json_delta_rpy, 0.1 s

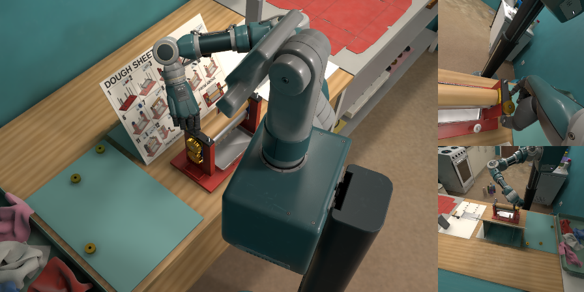R 380 -286 191, -3 0 -100, -72 69 2, 34, tips 15 13 124, 15 80 125, 7 43 74, -10 40 66, -22 39 60. Base. Camera -39 460 1220, 25 -55 -80, -91 -41 0

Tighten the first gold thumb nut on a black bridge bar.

{"arm": {"position": {"x": 2.1, "y": -0.5, "z": 0.2}, "rotation": {"roll": 0.0, "pitch": -0.4, "yaw": -0.7}, "grip": 0.30, "thumb": {"thumb_x": 0.0, "thumb_y": 1.2, "thumb_z": 0.0}}}
